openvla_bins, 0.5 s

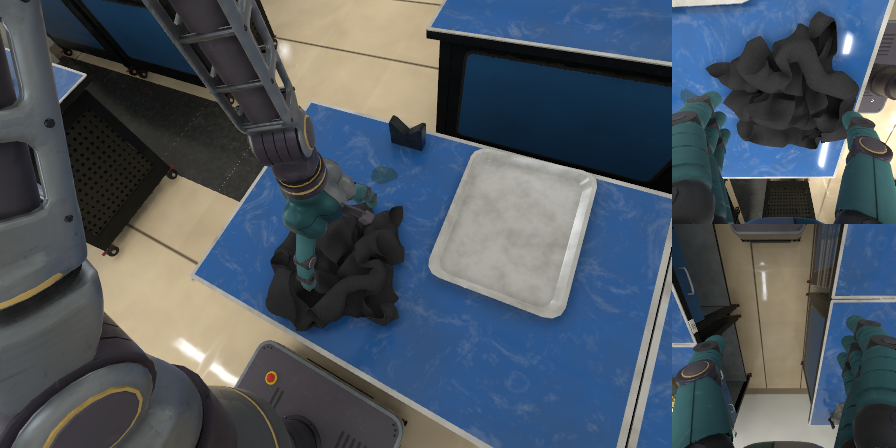R 319 554 239, 21 44 87, 48 -83 30, 202, tips 0 -119 232, 37 116 235, 0 116 235, -37 116 235. L -4 27 817, 21 44 87, -48 82 -30, 202, tips 0 120 232, 37 -117 234, 0 -117 234, -37 -117 234. Camera 867, -22 -44 -87

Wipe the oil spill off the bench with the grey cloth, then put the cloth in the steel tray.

128 128 128 128 128 128 255 128 128 128 128 128 128 128 128 128 128 128 128 117 128 144 128 128 128 255 128 128 128 128 128 128 128 128 128 128 128 128
